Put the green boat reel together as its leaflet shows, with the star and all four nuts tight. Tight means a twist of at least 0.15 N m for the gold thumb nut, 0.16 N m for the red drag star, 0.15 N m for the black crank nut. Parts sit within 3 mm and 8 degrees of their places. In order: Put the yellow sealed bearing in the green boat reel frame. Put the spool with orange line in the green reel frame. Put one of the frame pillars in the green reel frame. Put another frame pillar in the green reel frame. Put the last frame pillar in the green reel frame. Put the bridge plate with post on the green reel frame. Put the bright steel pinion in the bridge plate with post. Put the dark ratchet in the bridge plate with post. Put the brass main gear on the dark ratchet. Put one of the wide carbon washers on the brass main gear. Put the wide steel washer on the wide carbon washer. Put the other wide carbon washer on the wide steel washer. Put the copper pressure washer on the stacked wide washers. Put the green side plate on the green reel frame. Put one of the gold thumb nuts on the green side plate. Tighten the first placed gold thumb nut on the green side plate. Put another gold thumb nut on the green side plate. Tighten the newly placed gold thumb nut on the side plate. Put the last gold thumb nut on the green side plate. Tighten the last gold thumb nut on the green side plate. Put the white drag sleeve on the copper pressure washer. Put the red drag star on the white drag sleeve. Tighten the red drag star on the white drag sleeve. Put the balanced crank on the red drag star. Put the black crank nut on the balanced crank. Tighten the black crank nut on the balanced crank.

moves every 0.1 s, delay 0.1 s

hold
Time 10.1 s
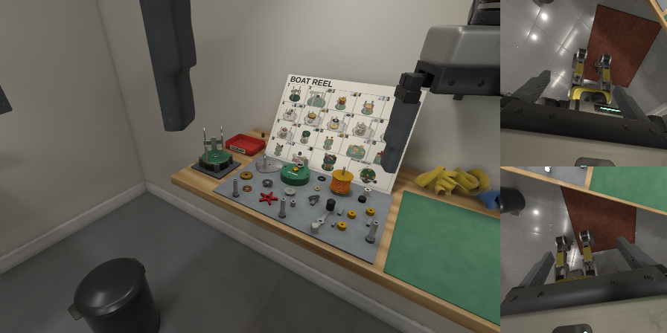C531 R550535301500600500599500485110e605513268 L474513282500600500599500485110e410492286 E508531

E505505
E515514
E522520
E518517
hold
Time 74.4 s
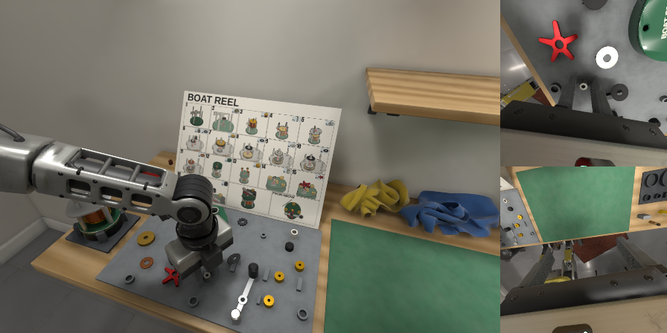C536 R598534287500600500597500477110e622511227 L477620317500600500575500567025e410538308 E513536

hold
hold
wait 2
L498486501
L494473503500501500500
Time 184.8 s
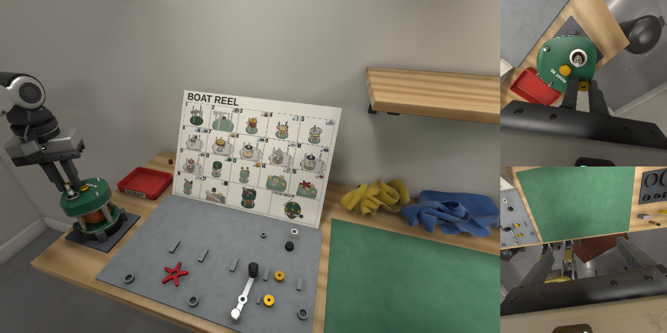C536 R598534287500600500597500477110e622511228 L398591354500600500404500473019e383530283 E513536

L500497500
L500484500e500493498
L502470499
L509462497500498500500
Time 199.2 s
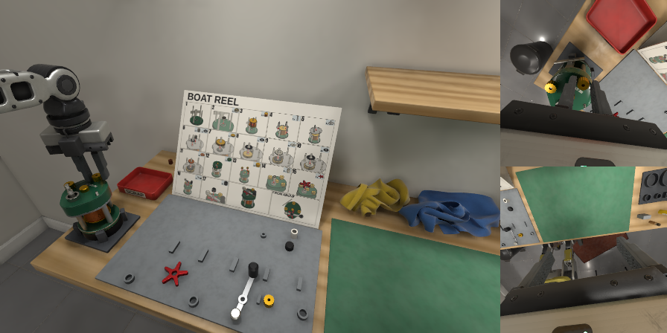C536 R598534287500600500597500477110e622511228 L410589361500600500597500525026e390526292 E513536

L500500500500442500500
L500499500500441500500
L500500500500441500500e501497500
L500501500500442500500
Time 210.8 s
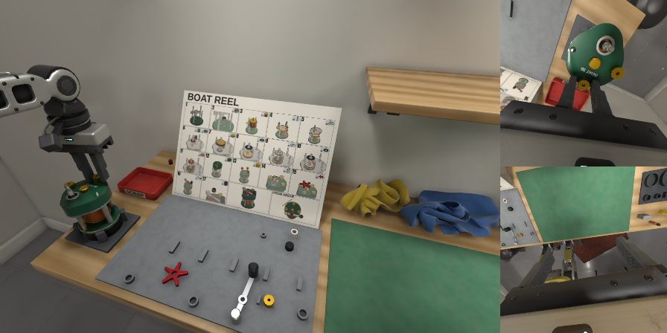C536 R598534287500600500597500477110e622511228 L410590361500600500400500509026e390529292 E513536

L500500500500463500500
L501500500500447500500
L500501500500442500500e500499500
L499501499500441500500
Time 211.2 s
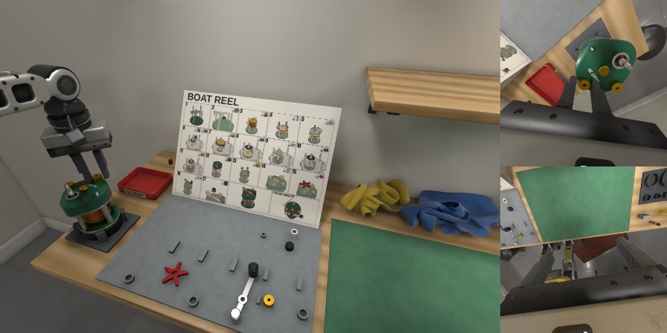C536 R598534287500600500597500477110e622511228 L410590361500600500412500453026e390528292 E513536

L500500500500442500500
L500500500500442500500e501496501
L500500500500441500500
L501499500500441500500
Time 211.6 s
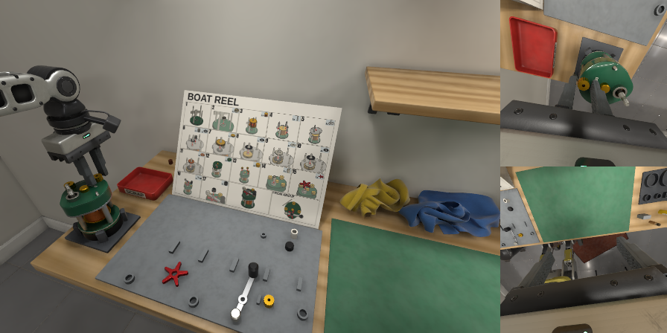C536 R598534287500600500597500477110e622511227 L410590361500600501482501402026e390527291 E513536

L500500500499442500500
L500500500500442500500e501497501
L500500500500441500500
L500500500500441500500
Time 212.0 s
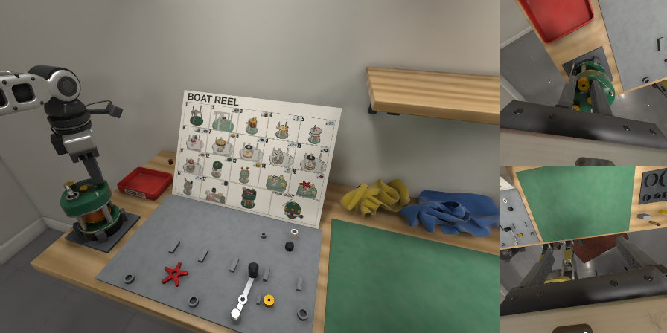C536 R598534287500600500597500477110e622511227 L410590360500600500565500424026e390527292 E513536

L500500500500442500500
L500500500500442500500e501496500
L500500500500441499500
L500500500500441500500
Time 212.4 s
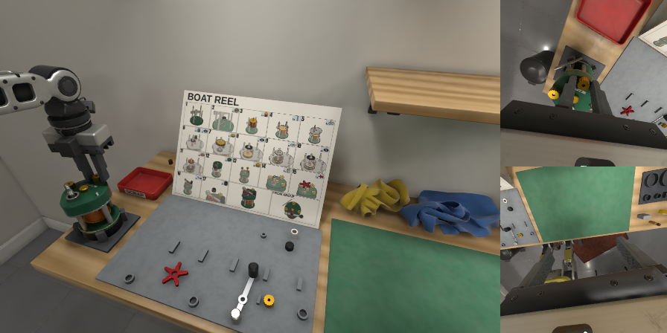C536 R598534287500600500597500477110e622511228 L410590361500600500600500503026e390526292 E513536

L500501500500442500500
L500500500500442500500e501497501
L500499500500441500500
L500499500500441500500
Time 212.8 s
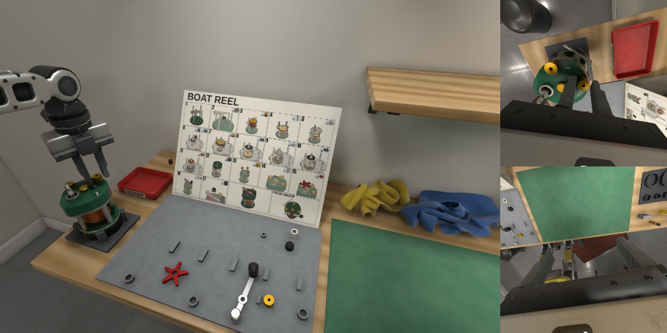C536 R598534287500600500597500477110e622511228 L410590361500600500560500580026e391526292 E513536

L500500500500442500500e500498499
L500500500500442500500
L500500500500442500500
L500501500500441500500e500498499
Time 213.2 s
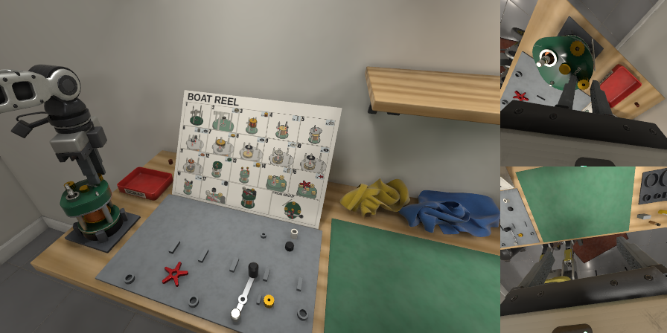C536 R598534287500600500597500477110e622511228 L410590361500600500476500597026e391525292 E513536

L499500500500441500500
L500499500500455500474
L500500500500479500500
hold
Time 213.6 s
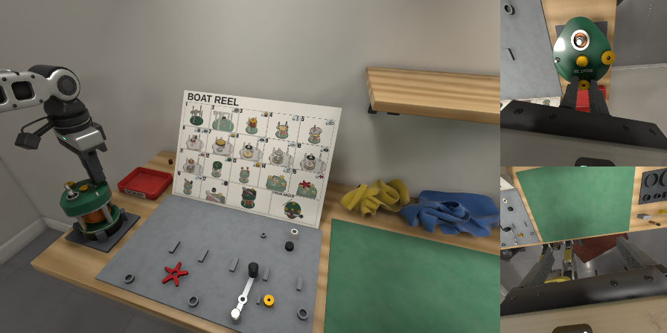C536 R598534287500600500597500477110e622511228 L410590361500600500419500558019e391525292 E513536

hold
L500501500500513500500e501496500
L500501500500537500500
L500501500500553500500
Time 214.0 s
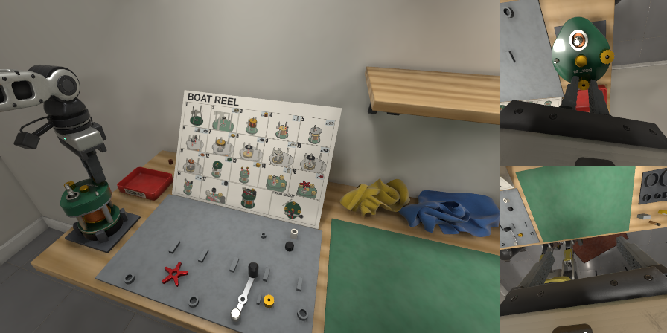C536 R598534287500600500597500477110e622511228 L410590361500600500426500567019e391524292 E513536

L500501500501558500500
L500501500501558500500e499500499
L500501500500558500500
L500500500500559500500
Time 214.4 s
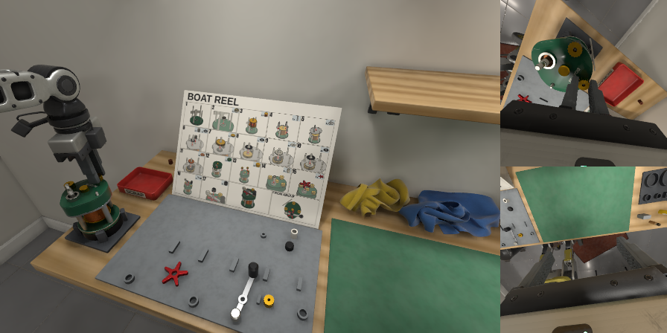C536 R598534287500600500597500477110e622511228 L410590361500600500493500600019e391525292 E513536

L500500500500559500500
L500500500500559500500e500500500
L500500500500558500500
L500500500500558500500
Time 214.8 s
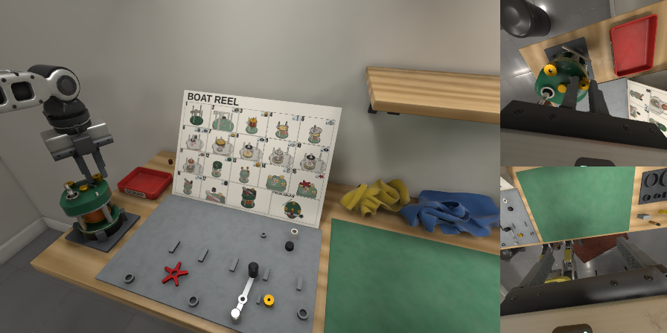C536 R598533287500600500597500477110e622511228 L410590360500600500581500559019e390525292 E513536

L500500500500559500500
L500500500500559500500e500500500
L500500500500558500500
L500501500500558500500
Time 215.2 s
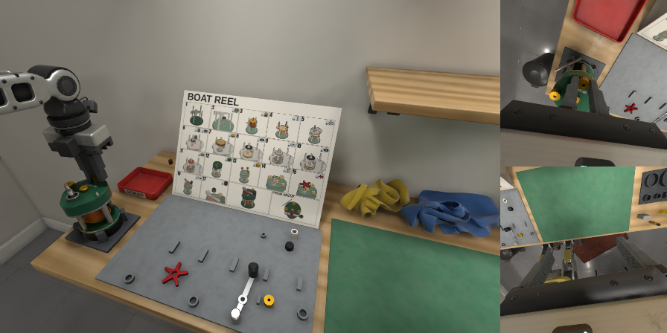C536 R598534287500600500597500477110e622511228 L410590360500600500599500485019e390526292 E513536

L500500500500559500500e500501500
L500500500500559500500
L500500500500559500500
L500500500500558500500e500500500
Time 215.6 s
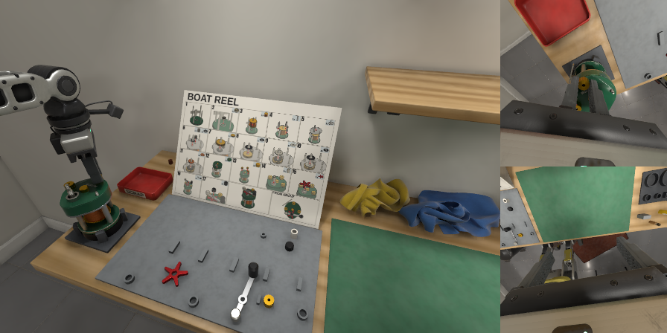C536 R598534287500600500597500477110e622511228 L410590360500600500541500409019e390527292 E513536

L500501500500558500500
L500501500500559500500
L500500500500559500500e500500500
L500500500500558500500
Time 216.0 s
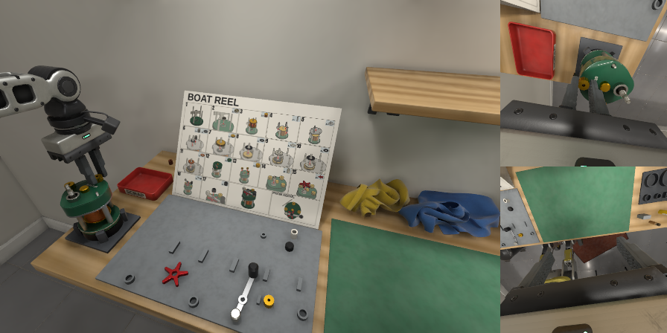C536 R598534287500600500597500477110e622511228 L410590361500600500455500411019e390528292 E513536

L501500500500558500500
L501500500500559500500
L501500500500559500500e500498499
L500500500500545500500
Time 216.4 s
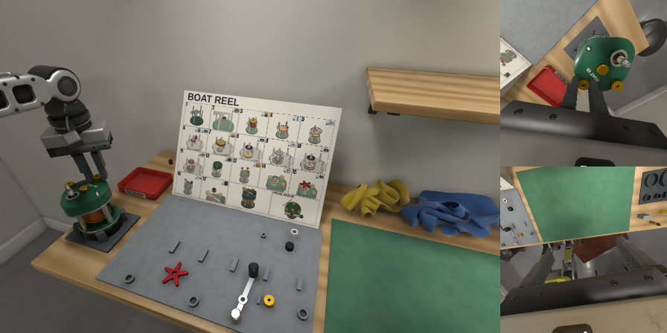C536 R598534287500600500597500477110e623511227 L410590361500600500402500479019e390529292 E513536

L500500500500522500500
hold
hold
hold
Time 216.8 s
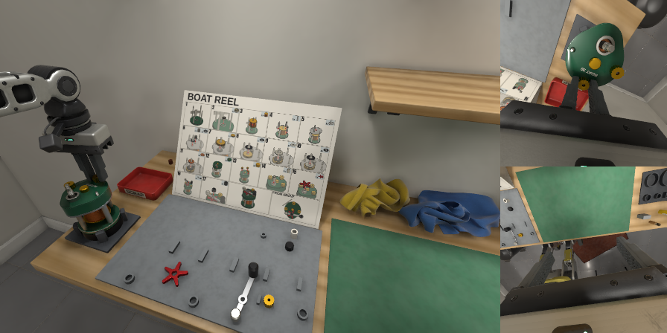C536 R598534287500600500597500477110e622511228 L410590361500600500400500510019e390528292 E513536

hold
L501501500
hold
hold
L500500500
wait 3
L500500500500500500514
L500500500500500500507
hold
hold
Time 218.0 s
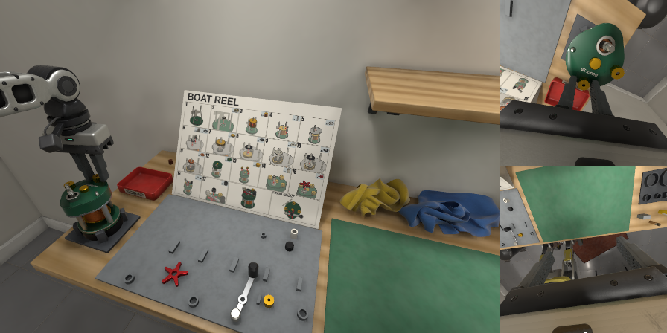C536 R598534287500600500597500477110e622511228 L410590361500600500400500509026e390528292 E513536

L500500500500491500500
L500500500500468500500
L500500500500449500500
L500501500500443500500e501497501
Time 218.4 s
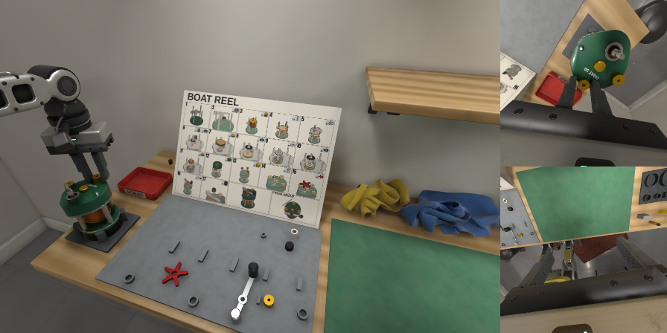C536 R598534287500600500597500477110e622511228 L410590361500600500403500477026e390528292 E513536

L500501500500442500500
L500499500500442500500
L500500500500442500500
L500500500500442500500e500497499
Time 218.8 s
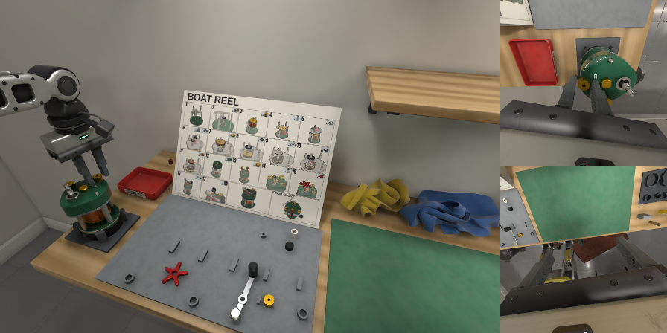C536 R598534287500600500597500477110e622511228 L410590361500600500456500410026e390528292 E513536

L500500500500441500500
L500500500500441500500
L500501500500442500500
L500500500500442499500e501496501
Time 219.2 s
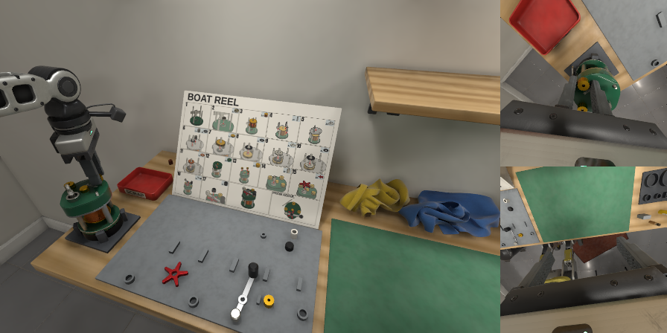C536 R598534287500600500597500477110e622511228 L410590361500600500542500409026e390527292 E513536

L500500500500442499500
L500499500500442500500
L500500500499442500500
L500500500500442500500e501497501
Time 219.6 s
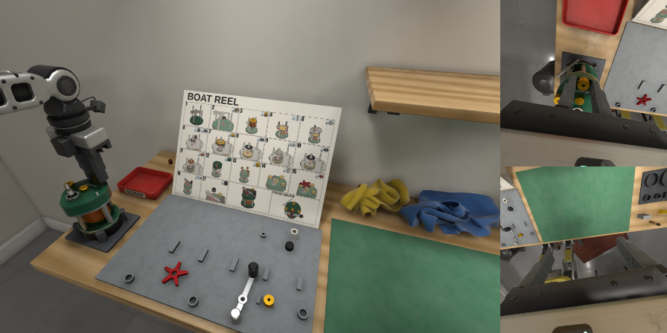C536 R598533287500600500597500477110e622511228 L410590361500600500597500475026e390526292 E513536

L500500500500442500500
L500500500500442500500
L500500500500451500474
L500500500500473500500
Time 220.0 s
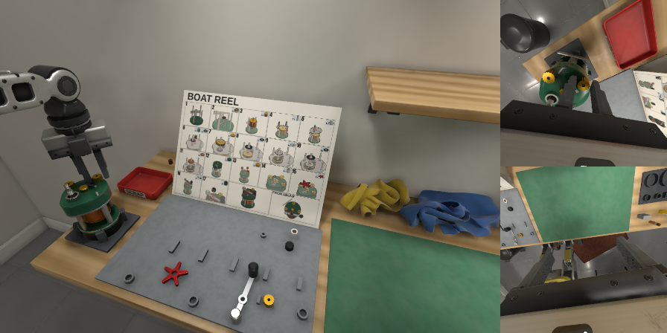C536 R598533287500600500597500477110e622511228 L410590361500600500587500550026e390526292 E513536

hold
hold
L501500500500510500500
L501500500500532500500e500498499
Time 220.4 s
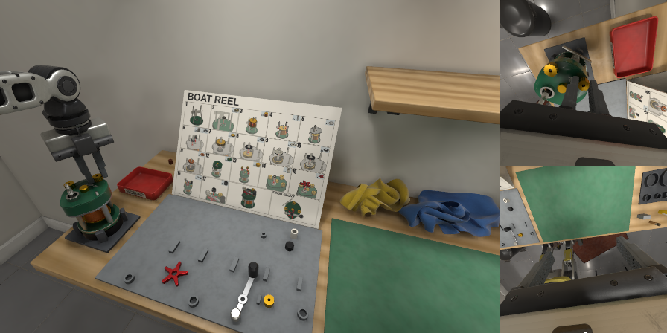C536 R598533287500600500597500477110e622511228 L410590361500600500572500569019e390526292 E513536

L500500500500550500500
L500500500500557500500
L500500500500558500500e500501501
L500500500500559500500
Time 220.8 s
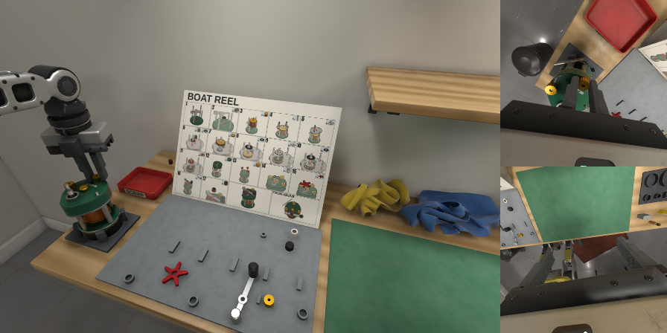C536 R598533287500600500597500477110e622511228 L410590361500600500599500511019e390526292 E513536

L500500500500559500500
L500500500500558500500e500500500
L500500500500558500500
L500500500500558500500
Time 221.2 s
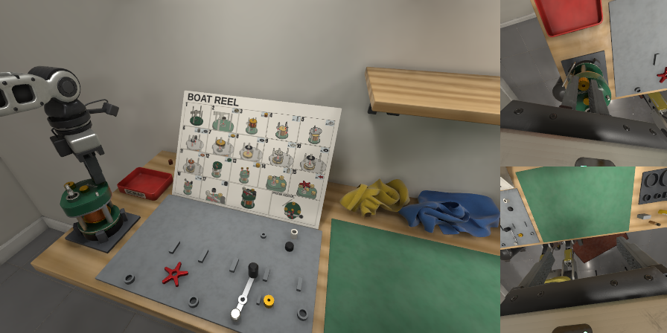C536 R598534287500600500597500477110e622511228 L410590361500600500563500422019e390527292 E513536

L500500500500558500500
L500500500500558500500e500499499
L500500500500558500500
L500500500500558500500
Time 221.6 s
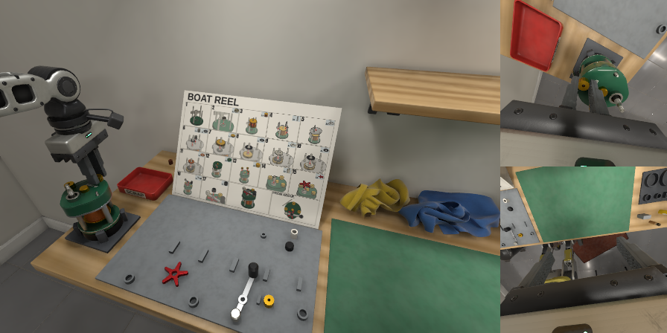C536 R598534287500600500597500477110e622511228 L410590361500600500480500402019e390527292 E513536

L500500500500559500500
L500500500500559500500e500498499
L500500500500558500500
L500500501500558500500
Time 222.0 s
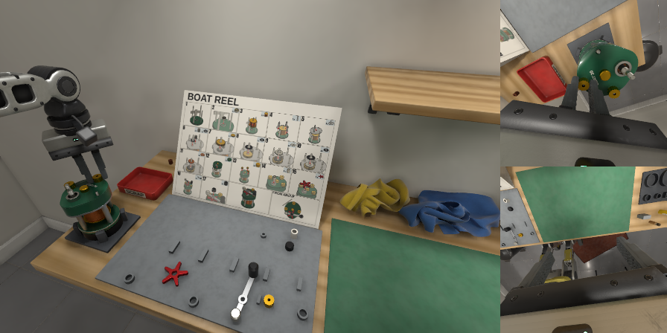C536 R598534287500600500597500477110e622511228 L410590360500600500411500454019e390528292 E513536

L500500501500550500500
L500500500501527500500
L500500500501508500500
hold
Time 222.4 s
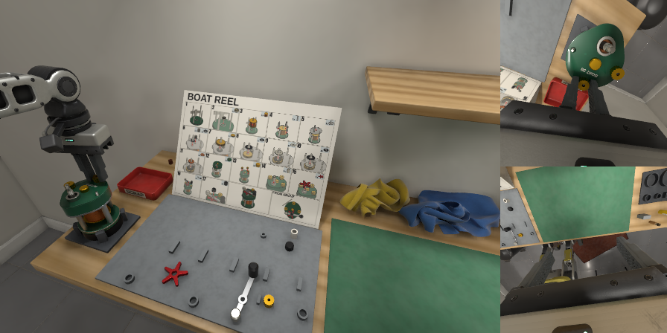C536 R598534287500600500597500477110e622511228 L410590360500600500400500508019e390529291 E513536

hold
L500500500500500500515
L500500500500500500507
hold
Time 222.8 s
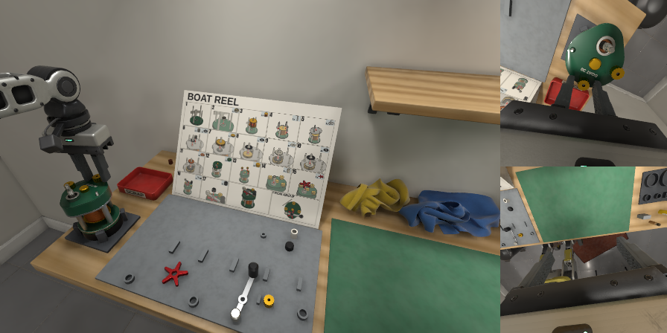C536 R598534287500600500597500477110e622511228 L410590361500600500400500509029e390529291 E513536

hold
L500500500500493500500
L500500500500475500500e501496501
L500500500500460500500
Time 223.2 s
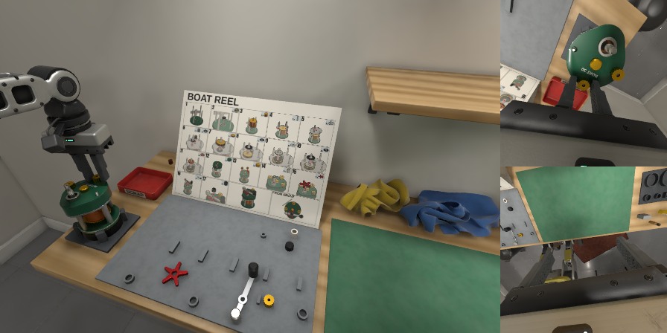C536 R598534287500600500597500477110e622511228 L410590361500600500400500505026e390529291 E513536

L500500500500455500500
L500500500500455500500
L500500500500454500500
L500500500500461500474e501497501
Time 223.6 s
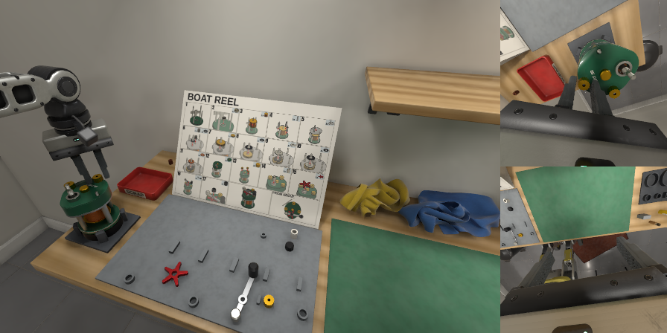C536 R598534287500600500597500477110e622511228 L410590361500600500417500444026e390528291 E513536

L500500500500479500500
L500500500
hold
L500500500500504500500
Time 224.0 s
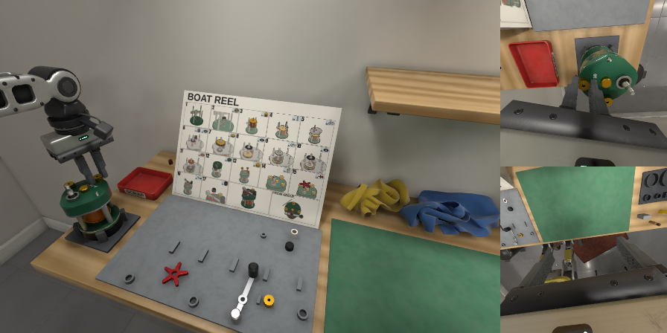C536 R598534287500600500597500477110e622511228 L410590360500600500442500418019e390528291 E513536

L500500500500512500500
L500500500500519500500
L500500500500522500500
L500500500500523500500
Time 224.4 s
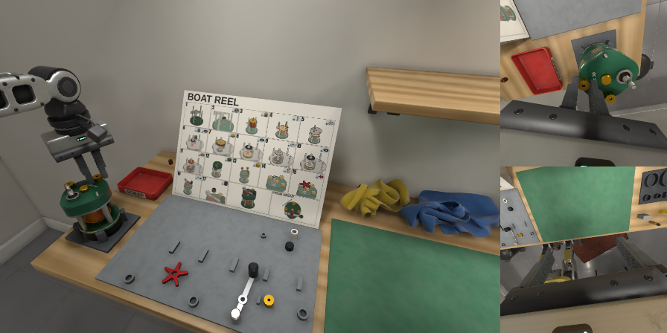C536 R598534287500600500597500477110e622511228 L410590361500600500428500431019e390528291 E513536

L500500500500523500500
L500500500500522500500
L500500500500522500500
L500500500500522500500
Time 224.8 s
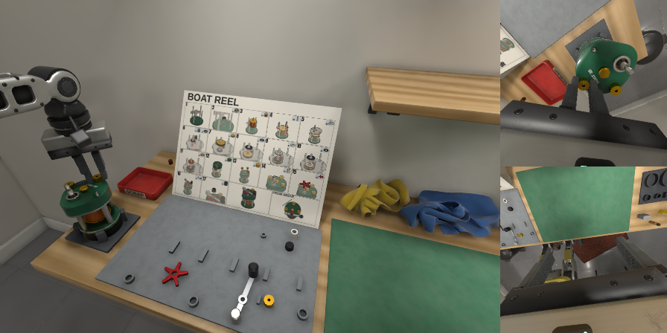C536 R598534287500600500597500477110e622511228 L410590361500600500409500459019e390529291 E513536

L500500500500522500500e501496501
L500500500500523500500
L500500500500523500500
L500500500500519500500
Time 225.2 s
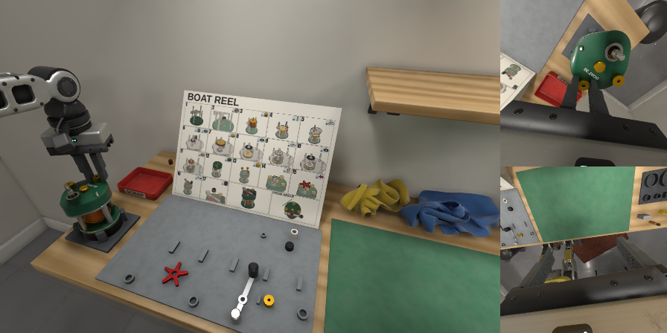C536 R598534287500600500597500477110e622511228 L410590361500600500400500491019e390528291 E513536

L500500500500510500500
hold
hold
L500500500500501500515
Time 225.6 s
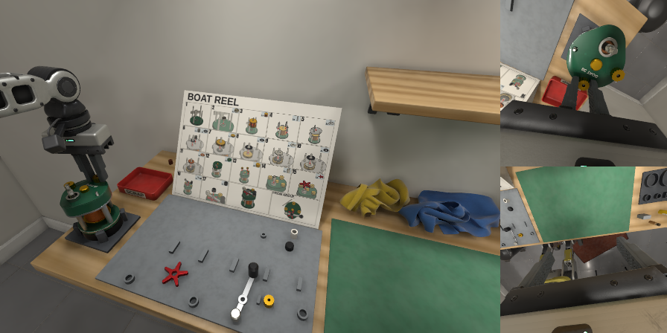C536 R598534287500600500597500477110e622511228 L410590361500600500400500504019e390528291 E513536

L500500500500501500508
hold
hold
L501494500
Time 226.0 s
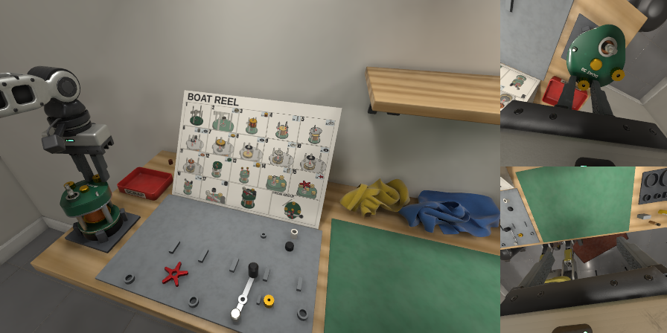C536 R598534287500600500597500477110e622511228 L410590361500600500400500504027e390528291 E513536

L503481499500499500500
L511475495500496500500
L525482486500489500500
L538493479500484500503
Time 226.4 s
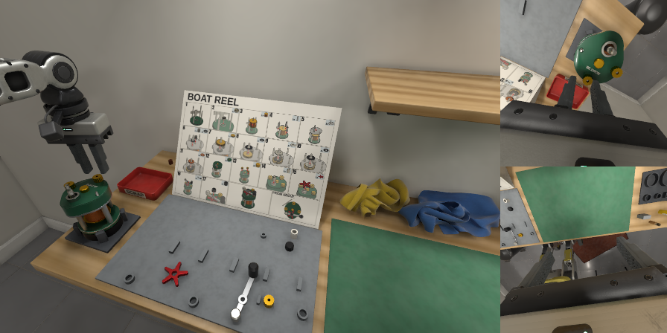C536 R598534287500600500597500477110e622511228 L414583359500600501400500499027e390526291 E513536

L544505475499482500500
L545512475499481500500e502498502
L544514475500481499500e504497504
L544513475500481499500
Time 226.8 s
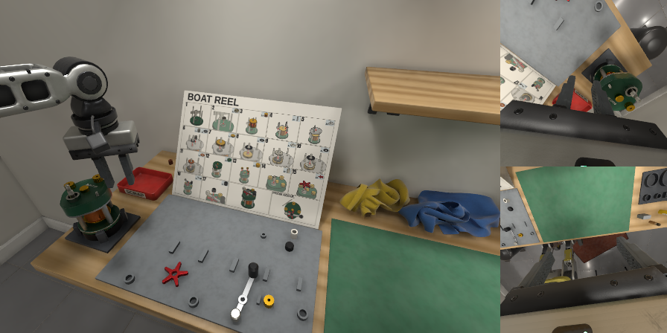C536 R598534287500600500597500477110e622511227 L433585348500600500404500472030e389526290 E513536

L544513475499481500500
L545514475499481500500
L545514474500481499500
L545513474500481499500e518497516
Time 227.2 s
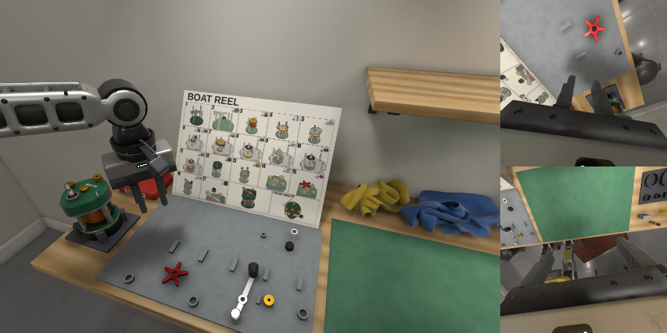C536 R598534287500600500597500477110e622511228 L452591337500600500416500446030e393526295 E513536

L545513475500481500500e523496519
L545513475500481500500e529498521
L544513475499481499500e531499520
L544513476500481499500e535501520
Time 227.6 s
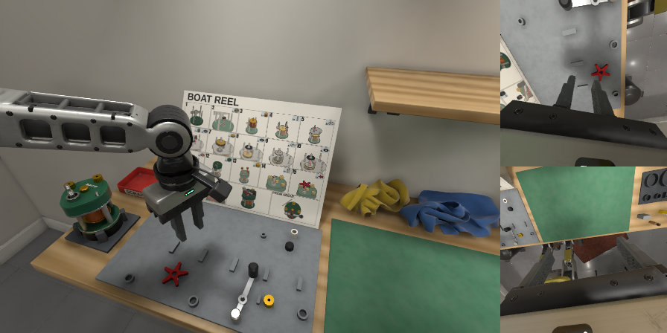C536 R598534287500600500597500477110e622511228 L472597325500600500435500424030e404525303 E513536

L544513475500481500500
L544513475500481500500
L544513475500481499500
L543514476500481499500
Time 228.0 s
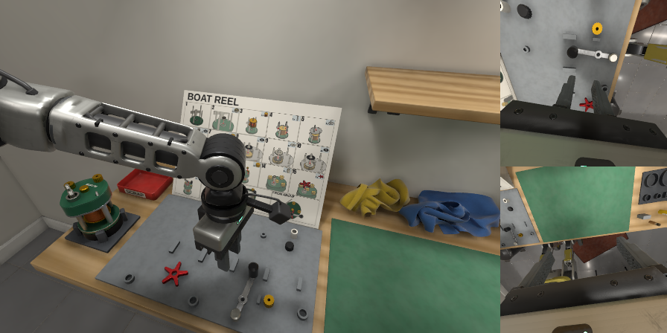C536 R598534287500600500597500477110e622511228 L489602315499600500455500410030e421526311 E513536

L540516477500482500500e543509510
L533520481500486500500e539510506
L519524489500492499500
L507521496500497499500
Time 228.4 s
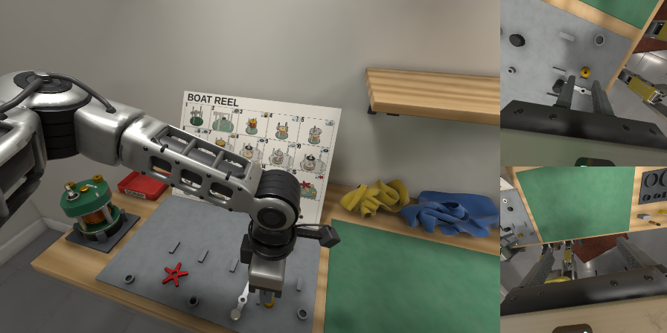C535 R598534287500600500597500477110e622511228 L507611305499600500481500402030e439530316 E513536

L501510499
L500503500
L500500500
hold
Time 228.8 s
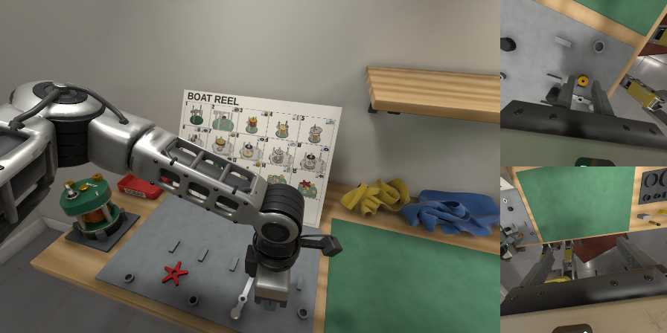C536 R598533287500600500597500477110e622511228 L508615304500600500482500402030e442533316 E513536

L500502500
L500508501
L500512501
L500512500
L500509500
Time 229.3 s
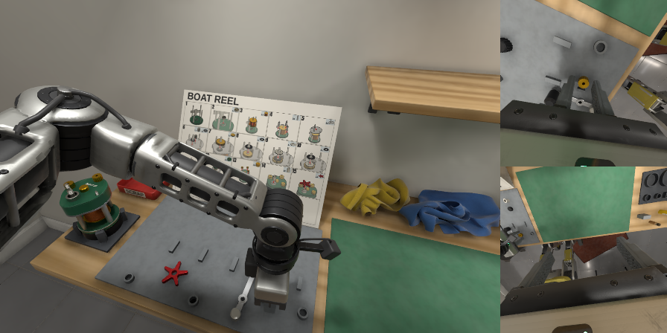C536 R598533287500600500597500477110e622511228 L508617304500600500482500402030e442535316 E513536

hold
hold
L500500500500500500470
hold
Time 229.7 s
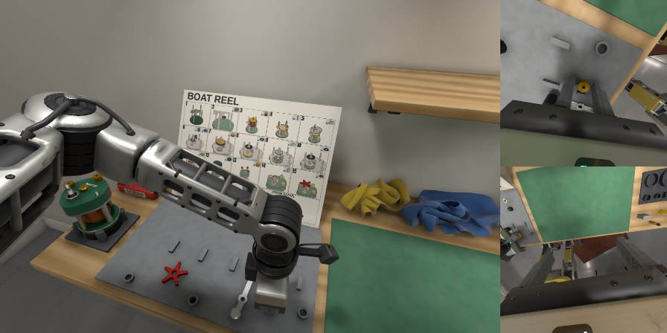C536 R598533287500600500597500477110e622511228 L508620304500600500482500402030e443537316 E513536

hold
hold
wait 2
L498485501500498500500
L495470503500494500500
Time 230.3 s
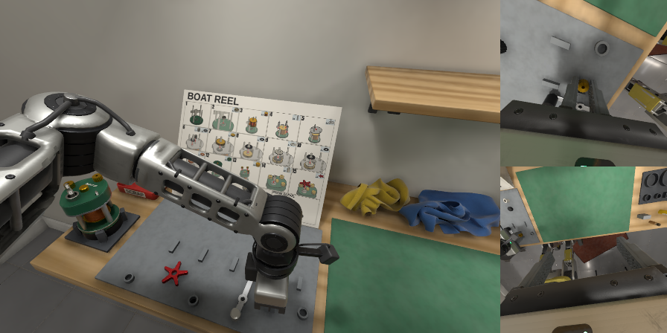C536 R598533287500600500597500477110e622511228 L508620304500600500482500402019e443537316 E513536

L486467506499484500500e480478498
L477472510499474500500
L473481512500469500500
L473488512500468501500
